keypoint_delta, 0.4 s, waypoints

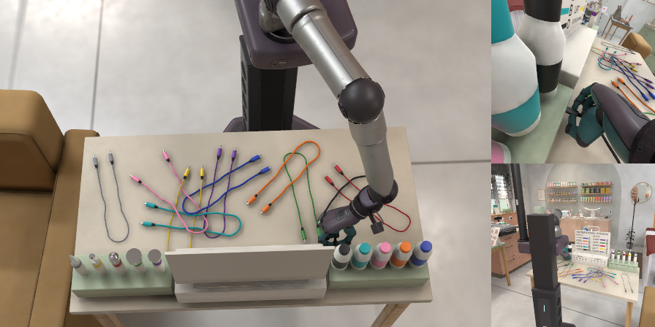R 227 1752 606, 1 94 -35, -100 0 -3, 2, tips 18 34 106, 19 58 108, 6 45 63, -10 44 56, -22 42 51. Base. Camera 2581, -1 90 44, 100 1 0

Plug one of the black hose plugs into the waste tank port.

R501500501512499499487499499t499493501i499510499m500499506r500498503l500499504 B500500500
